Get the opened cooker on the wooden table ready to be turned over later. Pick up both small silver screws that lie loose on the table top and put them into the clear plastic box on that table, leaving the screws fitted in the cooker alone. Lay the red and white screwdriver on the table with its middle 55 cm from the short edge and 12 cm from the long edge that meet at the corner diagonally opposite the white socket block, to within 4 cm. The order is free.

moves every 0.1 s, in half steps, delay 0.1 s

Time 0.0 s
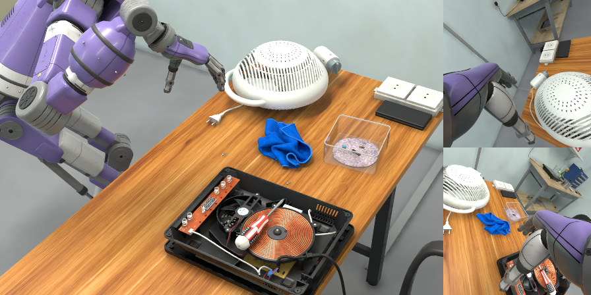C538 R469710571500600500598500518096t515488623i521606624m504606625r487607622e390706547 L513704685500600500402500482096t515512623i521394624m504394625r487393622e457702730

hold
R503506490500502500500t500506501i500494501m500494500r500494500
R510512474499506497500t500511501i500489501m500488500r500488500
R520524449498514495500t500511501i500488501m500488500r500488500
R528534426497522494500t500512500i500488500m500488500r500488500
R532542415497528494500t500503500i500499500m500499500r500494500
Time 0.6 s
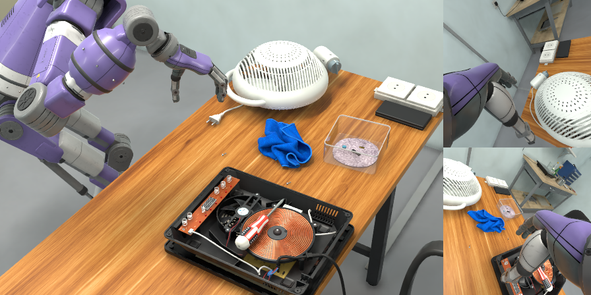C538 R472713564502600499599498511080t515499624i521593626m504594625r488594622e388707548 L513704685500600500402500482096t515512623i521394624m504394625r487393622e457702730

R533544409496530491500t500510500i500496500m500497500r500495500
R533546406495534488500t500503500m500497500r500498500
R532544410495536488500t500504500m500495500r500496500
R533544413495536488500t500501500i500497500m500495500
R533544418494536487500t500511500i500495500m500498500r500498500e503506502
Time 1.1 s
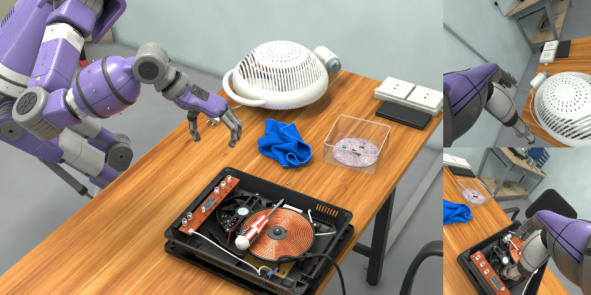C538 R481725540510599495598490482066t515507624i521588626m504588625r488587622e386711550 L513704685500600500402500482096t515512623i521394624m504394625r487393622e457702730

R529546416494536487500t500501500i500499500m500498500
R530550411495536488500t500505500i500497500m500497500
R532554410494534490500t500495500i500501500m500499500
R535550419494528490500
R532544428495522493500
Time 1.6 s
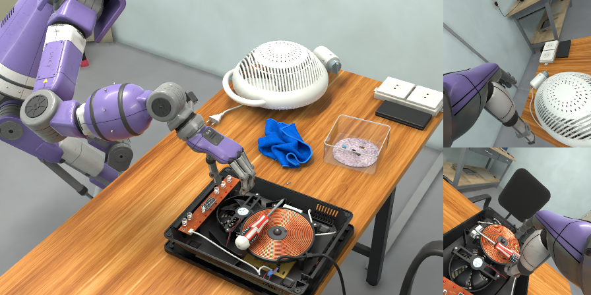C538 R490739517516598487586480453059t515511625i521584626m504585625r488586622e390713550 L513704685500600500402500482096t515512623i521394624m504394625r487393622e457702730

R525540440497514494500
R517532454
R510524466498502499500
R505514482
hold
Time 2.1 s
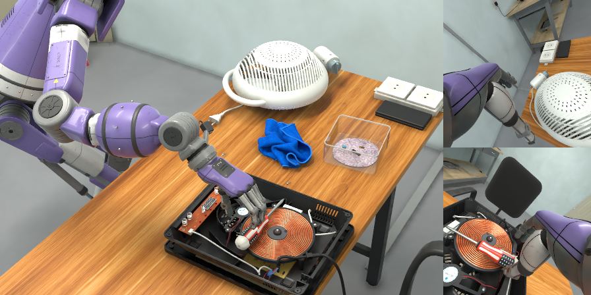C538 R495747504517597484581477446062t515508625i521585626m504585625r488586622e397713549 L513704685500600500402500482096t515512623i521394624m504394625r487393622e457702730

hold
R502502501m500499500
R507514499i500501500m500499500r500496500
R513528498t500508500i500496500m500498500
R511540497t500502500i500499500m500498500r500498500
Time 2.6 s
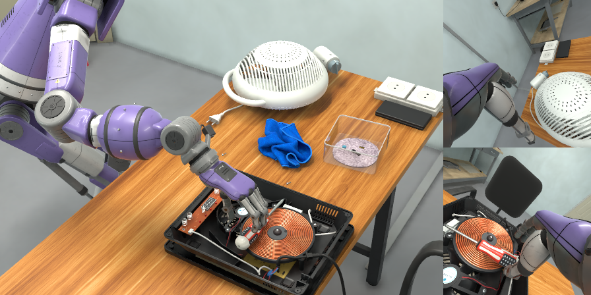C538 R496750503518597484581476446062t515509625i521586626m504584625r488584622e398713549 L513704685500600500402500482096t515512623i521394624m504394625r487393622e457702730

R507548499t500503500i500496500m500497500r500499500
R504540500t500509499i500494499m500495499
R502528501t500500499i500498500m500499500e502500501
R500514500500498500500t500498500e498496499
hold
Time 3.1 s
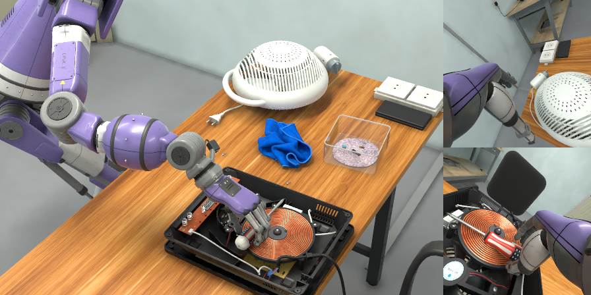C538 R498759503518597484581476446050t515516624i521580625m504580625r488582622e400715550 L513704685500600500402500482096t515512623i521394624m504394625r487393622e457702730

hold
hold
Rt500503500i500497500m500497500r500497500
Rt500505500i500495500m500495500r500495500
Rt500505500m500495500r500495500
Rt500505500i500494500m500495500r500495500
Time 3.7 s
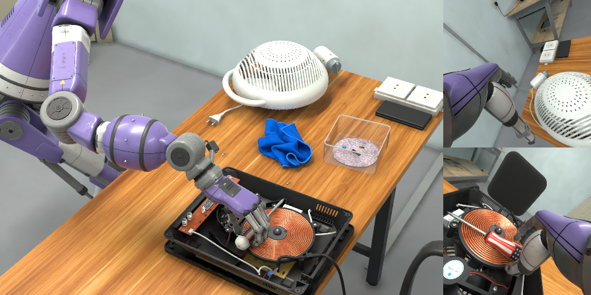C538 R498759503518597484581476447048t515515625i521578626m504578625r488578622e400714550 L513704685500600500402500482096t515512623i521394624m504394625r487393622e457702730

Rt500504500i500494500m500495500r500495500
Rt500504500i500494500m500495500r500495500
Rt500504500i500494500m500495500r500495500
Rt500504500i500494500m500495500r500495500
Rt500505500i500494500m500495500r500495500
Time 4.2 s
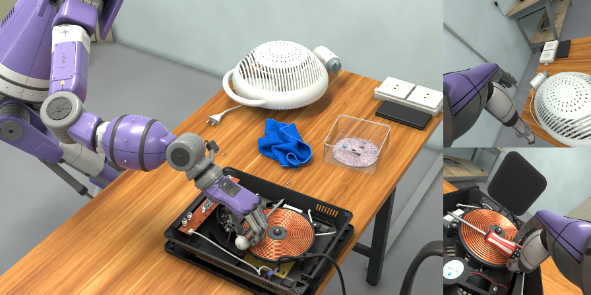C538 R498759503518597484581476447033t515521625i521569626m504570625r488571622e400714550 L513704685500600500402500482096t515512623i521394624m504394625r487393622e457702730

Rt500505500i500493500m500495500r500495500
Rt500500499i500499500m500495500r500495500
Rt500504499i500496499m500499500r500493500
Rt500510498i500494498m500499499r500494500
Rt501516497i500491498m500498499r500497499
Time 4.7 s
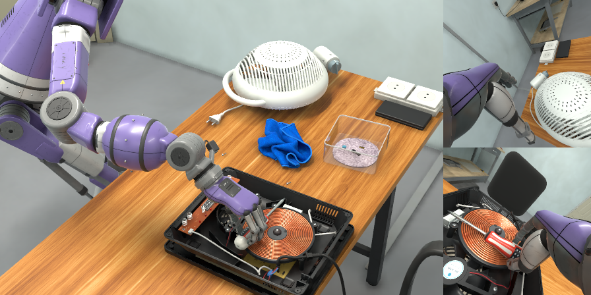C538 R498759503518597484581476447029t515522624i521565626m504565626r488563622e400714550 L513704685500600500402500482096t515512623i521394624m504394625r487393622e457702730

Rt501517496i500490497m500497498r500497499
R500498500m500496499
R498482503i499489497
R494460510m500497499
R480442528
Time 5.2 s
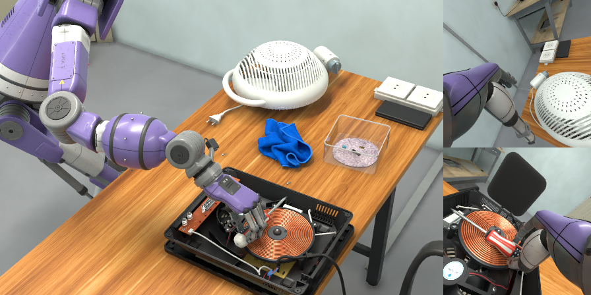C538 R497757504518597484581476447026t516524624i521565626m504565625r487563622e399714550 L513704685500600500402500482096t515512623i521394624m504394625r487393622e457702730

R464438547501498503500
R451454566503494506500
R443480580505492507500
R441496588507492508500t499515497r501496499
R439504592506492510500
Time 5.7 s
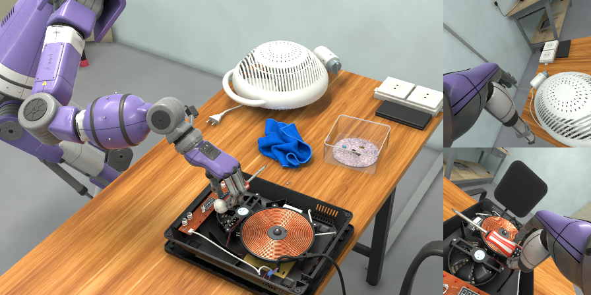C538 R486746520515598486584480450026t516524624i521565626m504565625r487562622e387716552 L513704685500600500402500482096t515512623i521394624m504394625r487393622e457702730

R438506589506490513500
R438506585507490511500e445500520
R437506586507488511500
R439504587507488511500
R442508587507490511500
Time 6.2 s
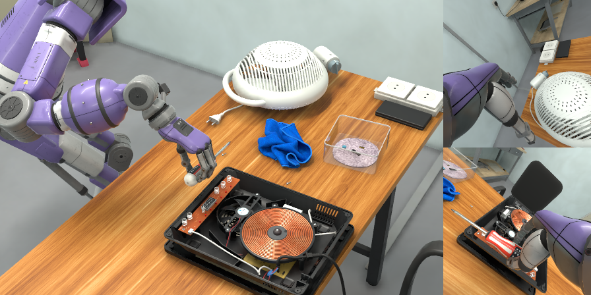C538 R468747543507599492590491457026t516524625i521565626m504565625r488562622e372719558 L513704685500600500402500482096t515512623i521394624m504394625r487393622e457702730

R443516585506492510500
R446536580506492510500
R454554566505494507500
R466562547504496505500
R480558530
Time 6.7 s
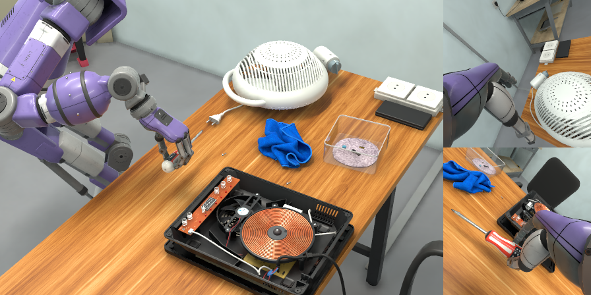C538 R454756563499600496593499463026t516524625i521565626m504564625r488562622e359721567 L513704685500600500402500482096t515512623i521394624m504394625r487393622e457702730

R488546516
R493532508
R496516502t498516496i500490497
R499506502
hold
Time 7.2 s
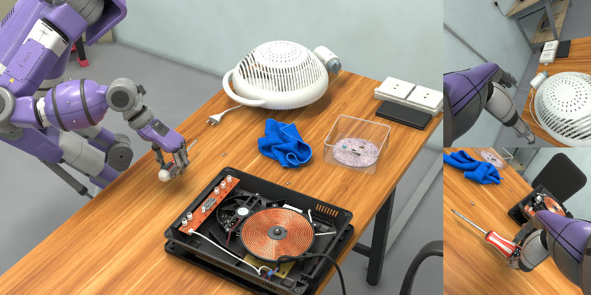C538 R452765566499600497593500463026t515524625i521565626m504565625r488562622e355724573 L513704685500600500402500482096t515512623i521394624m504394625r487393622e457702730

hold
R497510498
R494522499
R494526499
R497522498
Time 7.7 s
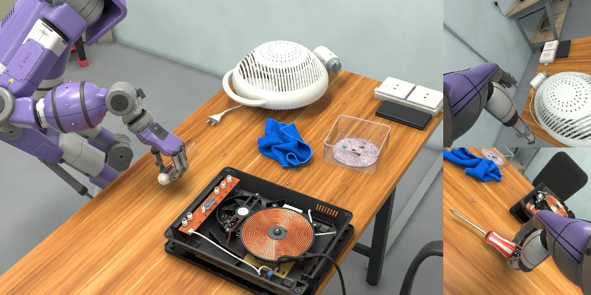C538 R451768566499600497593500463026t515524625i521565626m504565625r488562622e354724574 L513704685500600500402500482096t515512623i521394624m504394625r487393622e457702730

R498518499
R498514499
hold
hold
hold
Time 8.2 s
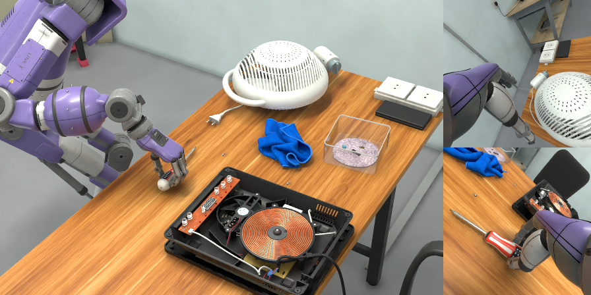C538 R451772566499600497593500464026t515524625i521565626m504565625r488562622e354725576 L513704685500600500402500482096t515512623i521394624m504394625r487393622e457702730

R500502500t500508499i500495499m500499500r500498499
Rt501500500i500499500m500499500r500499500
R500502500t500499500i500501500m500501500r500501500
Rt500499500i500502500m500502500r500502500
Rt499499500i500502500m500503500r500503500
R502496501t499498500i500503500m500503500r500503500
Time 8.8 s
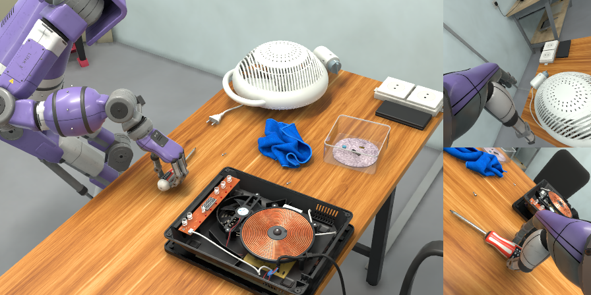C538 R451773566499600497593500463030t515522625i521566626m504566625r488564622e354725576 L513704685500600500402500482096t515512623i521394624m504394625r487393622e457702730

R502482501t500493499i500510499m500509500r500512500
R502468501t500491499i500513499m500512500r500512499
R499458502i500510499r500510499
R497456501t500498500r500506499
R500464500501500503500i500501500
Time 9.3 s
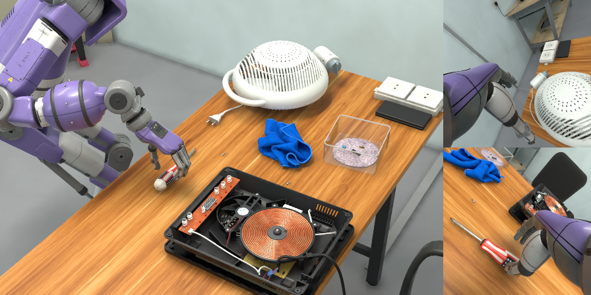C538 R451765566499600497593500463051t515513624i521579625m504579625r488577622e354724574 L513704685500600500402500482096t515512623i521394624m504394625r487393622e457702730

R500476500502500504500
R500488500
R500496500
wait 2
Ri499501500m500499500
Rt500494501i498507501m500490497r500494499
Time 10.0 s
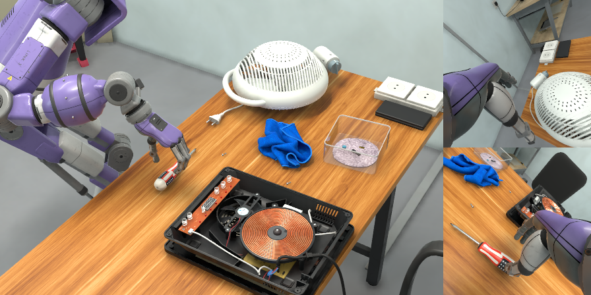C538 R450761566497600498593502463051t515514624i521580625m504579625r488580621e355722571 L513704685500600500402500482096t515512623i521394624m504394625r487393622e457702730

Rt500485501i496514501m501471479r501474487
Rt500480500i495521499m502467460r502463468
Rt500480498i496518498m502479461r502469453
Rm501493473r502488462
Rr501498478
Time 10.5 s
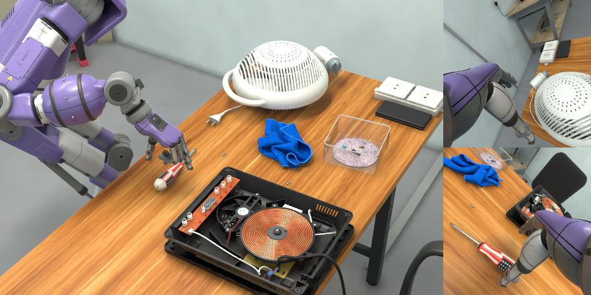C538 R450761566497600498593502463068t515491624i516604624m506545584r490540580e355722571 L513704685500600500402500482096t515512623i521394624m504394625r487393622e457702730

Rm500499494
Rr500499497
R505500503502500501500t500509501i499496501
R520500514506504506500t500515502i499490501m500500499r500500499
R535502524508508507500t500515499i500488500
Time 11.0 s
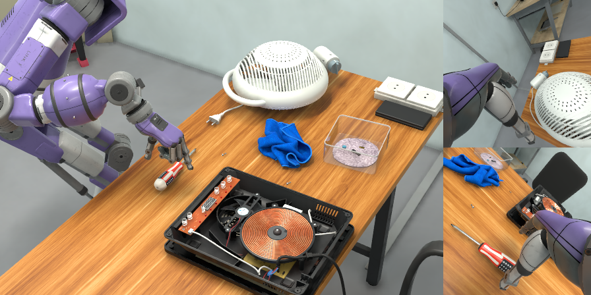C538 R451761567496600499593503463064t515493624i515600625m506544575r490540567e356722571 L513704685500600500402500482096t515512623i521394624m504394625r487393622e457702730

R548502532505514507500t500512494i500491499
R554500538503518506500t500511486i500491490e587524464
R554498542500520500500t501510485i501489483e586522473
R554500542496522495500t501509488i501490484
R555500545494524494500t501512494i501491491
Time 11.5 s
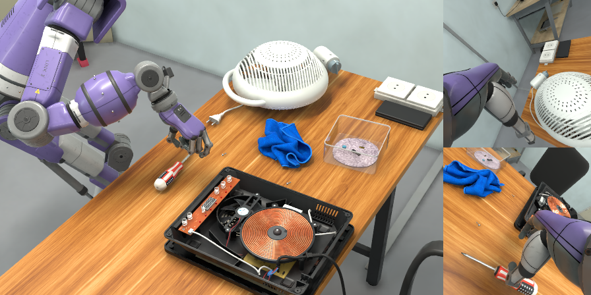C538 R464761577493600503586508450033t516514610i516580613m506544574r490540566e375728563 L513704685500600500402500482096t515512623i521394624m504394625r487393622e457702730

R556504543495524493500t501510498i501490498
R552516541496520491500t501511500i501489500
R546530540498518492500t501507500i501490500
R539540533500514496500i501495500
R530542524501510498500t500503500i500496500
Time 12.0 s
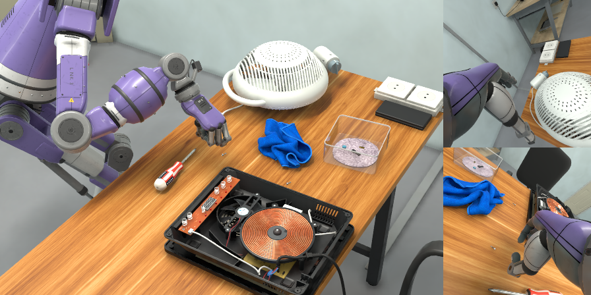C538 R478766588500600500575500434011t517529607i517565608m506544574r490540566e396736565 L513704685500600500402500482096t515512623i521394624m504394625r487393622e457702730

R519534515t499495499i500498499
R507522508t500496500i500499500
R502510504t500502500i500499500
Rt500502499i500497499
R500500500t500501500i500499500
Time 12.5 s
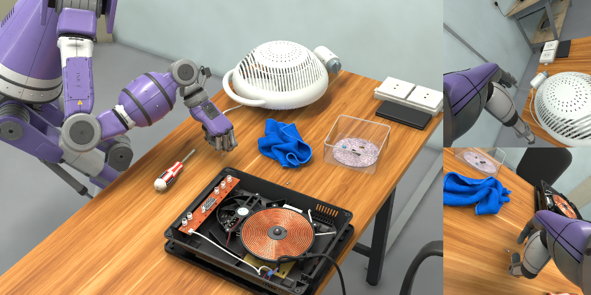C538 R482772591500600500573500431010t517528607i518563608m506544574r490540566e400740570 L513704685500600500402500482096t515512623i521394624m504394625r487393622e457702730

Rt501500500
R502506501500502500500
R507520504500504500500i500499499
R509530505500504500500t500502500i500500499
R507532504500504500500
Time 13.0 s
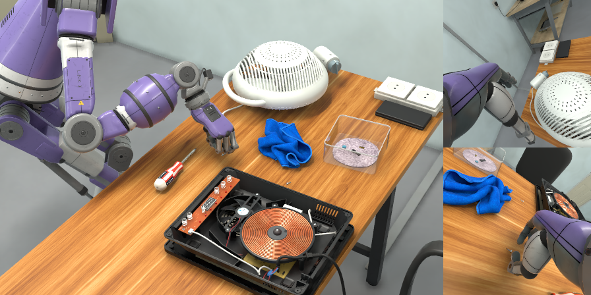C538 R483775592500600500571500430009t518529607i518562608m506543574r490540566e400741571 L513704685500600500402500482096t515512623i521394624m504394625r487393622e457702730

R505528503i500500501
R503522502500502500500
R502512501
R500504500
Ri500501500
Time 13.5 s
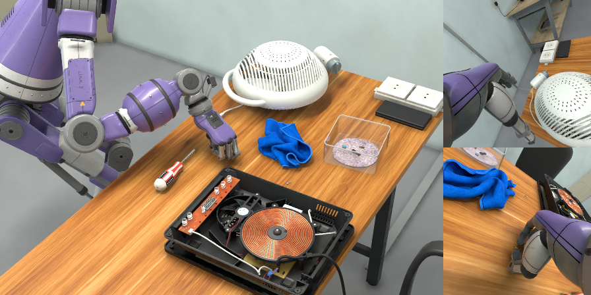C538 R484780592500600500570500429007t518531606i518562608m506544574r490540566e400743573 L512704685500600500402500482096t515512623i521394624m504394625r487393622e457702730

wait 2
Rt500504500i500496501
Rt500505500
hold
Ri501495500
Ri501495500
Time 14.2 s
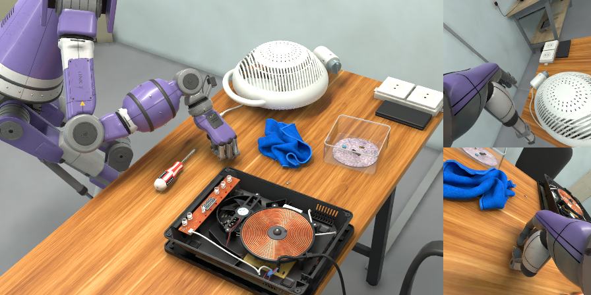C538 R484780592500600500570500429001t518536606i518559608m506544574r490540566e400743573 L513704685500600500402500482096t515512623i521394624m504394625r487393622e457702730

Rt500501500i501495500
Rt500502500i500496500
Rt500503500i500496500
hold
Rt500504500
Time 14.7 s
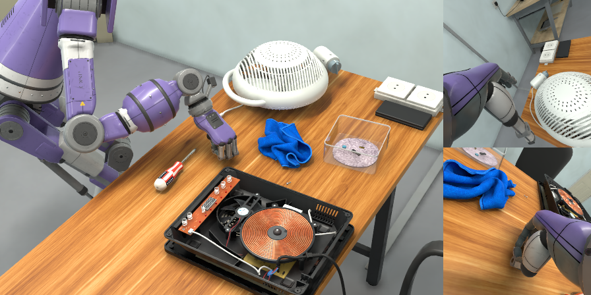C538 R484780592500600500570500429000t518538606i519553607m506544574r490540566e400743573 L513704685500600500402500482096t515512623i521394624m504394625r487393622e457702730

Rt500500499i500499500
Rt500502498i500497499m500500498r500500498
R500502500t500502498i500497498m500500497r500500497
Rt500503498i501496498m500500497r500500497
Rt500503499m500500497r500500497
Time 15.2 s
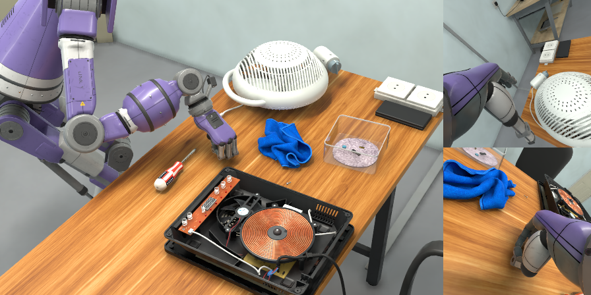C538 R484780592500600500570500429000t518539606i519552607m506544572r490540564e400743573 L513704685500600500402500482096t515512623i521394624m504394625r487393622e457702730

Rm500500497r500500497
Rm500500497r500500497
R500498500m500500497r500500497
R500492500
R500480500m500500497r500501498
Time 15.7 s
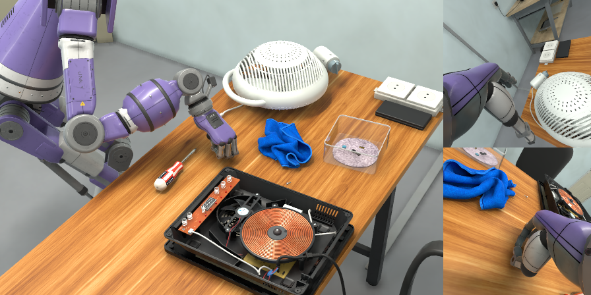C538 R484780592500600500570500429000t518539606i519552608m506544567r490540559e401743573 L513704685500600500402500482096t515512623i521394624m504394625r487393622e457702730

R502464501
R506446501
R513424501499496497500m500501499r499501499
R529416502498492495500
R560426504498490495500e575484494
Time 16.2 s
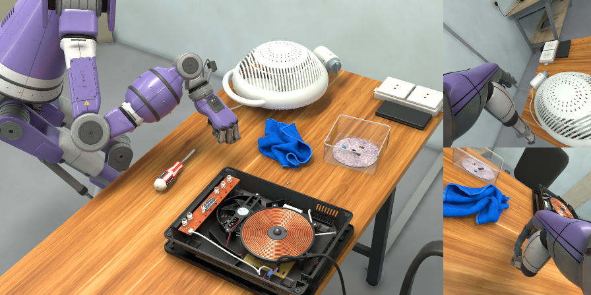C538 R486766592502600500571499430000t518539606i519552608m506544564r490542557e405742572 L513704685500600500402500482096t515512623i521394624m504394625r487393622e457702730

R587448505498490496500e589484502
R604470506498490495500e586486514
R609488507499490493500e575488522
R610498505498488492500
R609500502496486491500
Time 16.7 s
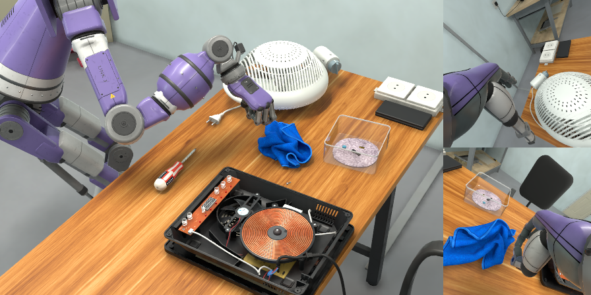C538 R511756594506600498577494437000t518539606i519552608m506545564r489542557e426738574 L513704685500600500402500482096t515512623i521394624m504394625r487393622e457702730

R607502501499486490500
R607502501499486490500
R606504503497488489500
R611502503497488489500
R610504505499488490500
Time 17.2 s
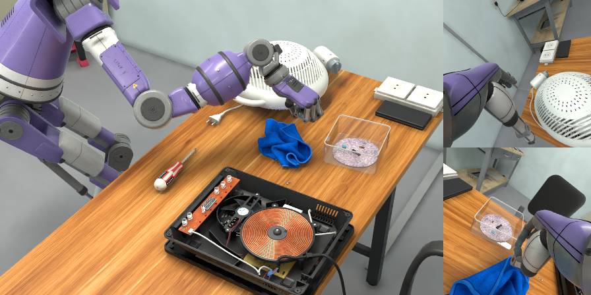C538 R540756594514599497584487447000t518539606i519552608m506545564r489542557e443734583 L513704685500600500402500482096t515512623i521394624m504394625r487393622e457702730

R607504506498488492500
R606504507498490492500
R600506506498492492500
R588512506
R568518506500496496500
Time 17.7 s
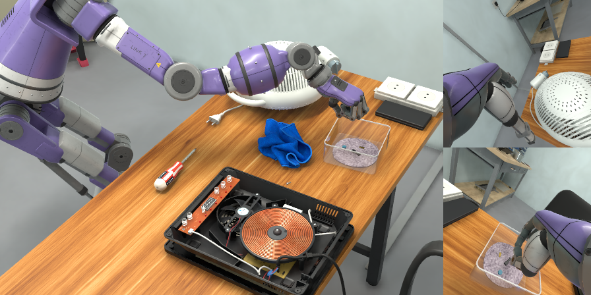C538 R568756595519598497587482455000t518539606i519552608m506545564r489542557e462723596 L513704685500600500402500482096t515512623i521394624m504394625r487393622e457702730

R544520507
R523518504
R511512501
R503506502498500499500
R500502500
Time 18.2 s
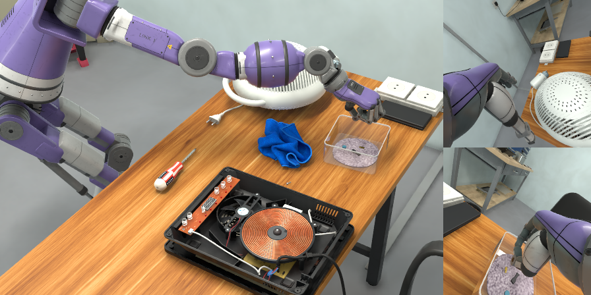C538 R577760596520598498588481456000t518539606i519552608m506545564r489542557e471712606 L513704685500600500402500482096t515512623i521394624m504394625r487393622e457702730

hold
R497506501 L500504500
R497520501e498526499 L500518500e501514503
R497538501e499548502 L500536500e504530505
R497550501499500502500e499556506 L502548501499500502500e505540507
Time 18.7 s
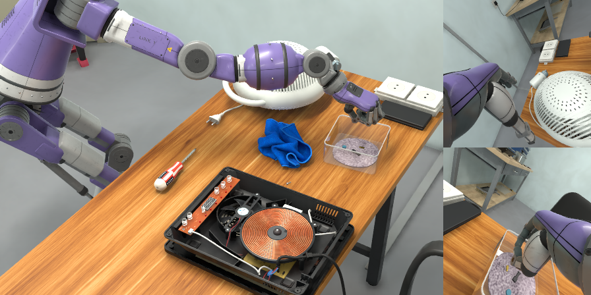C538 R576763596520598497588481456000t518539606i519552608m506545564r489542557e470714606 L513707685500600500402500482096t515512623i521394624m504394625r487393622e457703731

R500552500e501552510 L502550501e504542509
R502544501e501550507 L500542500500500500500e505536507
R502538501e500552504 L498540499e507534508
R502528501e499554502 L500532500e508530507
R500518500501500498500e498546503 L499518502e508522502
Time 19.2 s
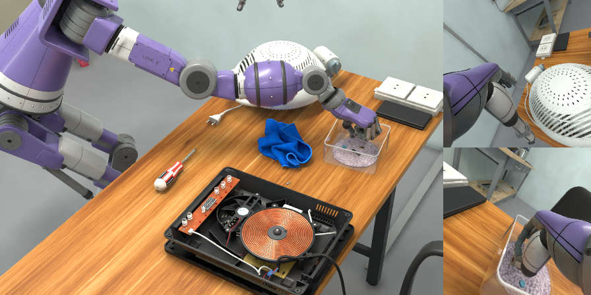C538 R576775597520598497588481456000t518539606i519552608m506545564r489542557e470728608 L513719685499600500402499482096t515512623i521394624m504394625r487393622e458714733

R502502501e500520504 L500500500501500498500e504506500
Rt501502500i501496497
hold
hold
hold
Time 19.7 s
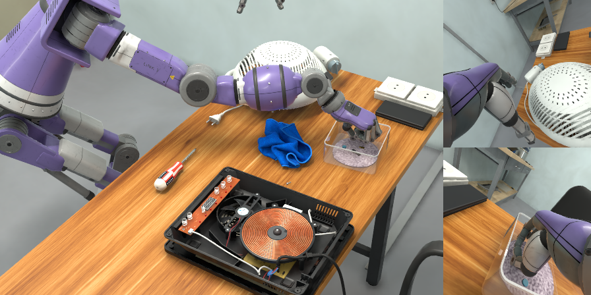C538 R577776597521598497588480456000t518539606i520552608m506545564r489542557e470734608 L513720685500600501402500482096t515512623i521394624m504394625r487393622e459716733

R500500500
Re501496487
Re499492477
Re499490477
hold
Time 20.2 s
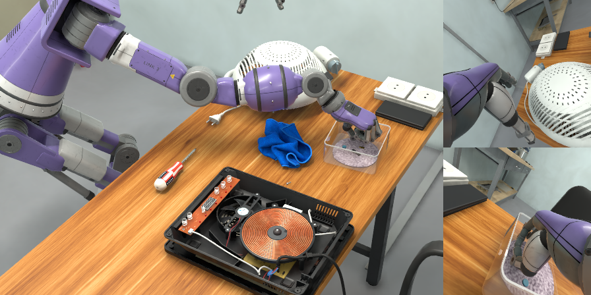C538 R577776597521598497587480456000t518539606i520552608m506545564r489542557e470733606 L513720685500600501402500482096t515512623i521394624m504394625r487393622e459716733

Re500494488
hold
hold
hold
R498502499t500501499i500497498
R498504499t500501500i500499500
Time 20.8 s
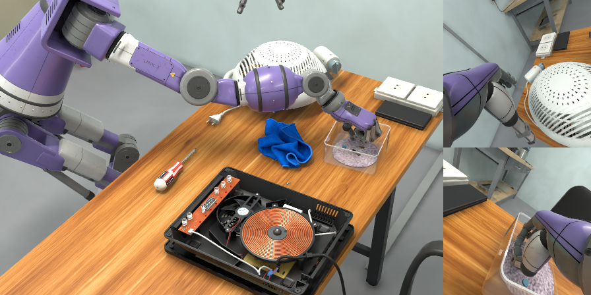C538 R577776597521598497588480456000t518539606i520552608m506545564r489542557e470732603 L513720685500600501402500482096t515512623i521394624m504394625r487393622e459716733

Rt500499500i500501500
Rt500498500i500502500
Rt500497500i500503500
Rt500494500i499508500m500499503r500499503
Rt500493501i499509500m500500506r500499505
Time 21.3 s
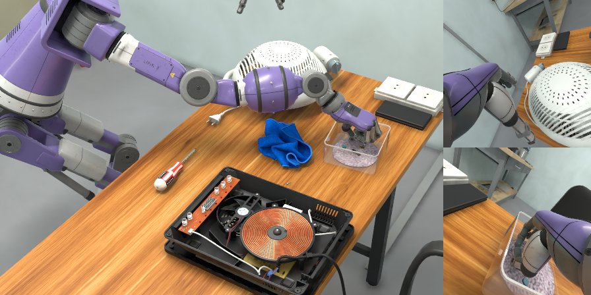C538 R576776597521598497588480456000t518537606i520554608m506545564r489542557e470732603 L513720685500600501402500482096t515512623i521394624m504394625r487393622e459716733

Rt499495501i498507500m500499507r501499506
Rt500498500m500500506r501499505
R500498500t500500499r500499504
R500482500m500500502
R501460498
